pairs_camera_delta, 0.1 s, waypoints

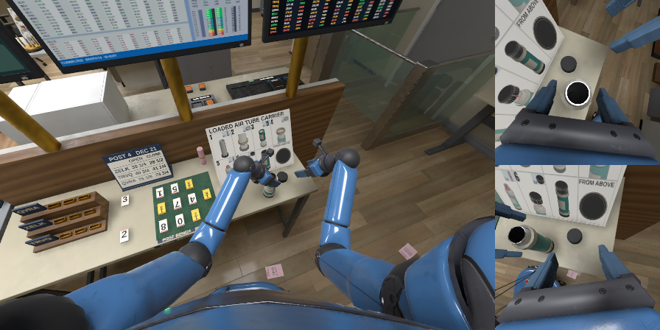R 250 16 840, -37 16 92, 75 -54 39, 77. L 104 52 839, 52 21 83, 54 67 -51, 76. Base. Camera 848, 0 -60 -80

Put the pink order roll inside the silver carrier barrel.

R: position x=-17 y=+2 z=+27 rotation rx=-6.1 ry=+4.3 rz=-3.0 | L: position x=-24 y=-11 z=-23 rotation rx=+0.0 ry=-0.3 rz=+0.0 | base forward=+1 left=+0 turn_left=+0.0
